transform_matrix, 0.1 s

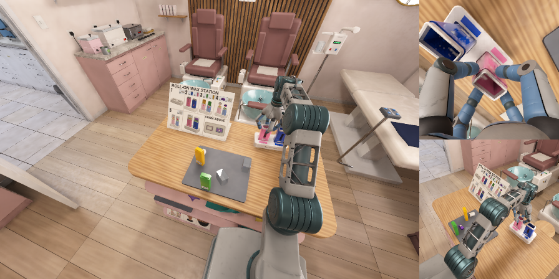R 708 66 991, 0 0 -100, -11 99 0, 56, tips 0 -36 158, 28 0 157, 0 39 158, -27 0 156. Base. Camera 15 188 1566, 64 21 -74, 31 -95 0
matrix: -0.994 -0.107 0.004 0.708 -0.107 0.994 -0.003 0.066 -0.003 -0.003 -1.000 0.991; gripper: 0.056; thumb: 0.000 -0.036 0.158; index: 0.028 0.000 0.157; middle: 0.000 0.039 0.158; ring: -0.027 0.000 0.156
base: 0.000 0.000 0.000

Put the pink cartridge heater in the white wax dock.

matrix: -0.994 -0.107 0.004 0.708 -0.107 0.994 -0.004 0.067 -0.003 -0.004 -1.000 0.992; gripper: 0.072; thumb: 0.000 -0.046 0.158; index: 0.043 0.000 0.157; middle: 0.000 0.047 0.158; ring: -0.042 0.000 0.157
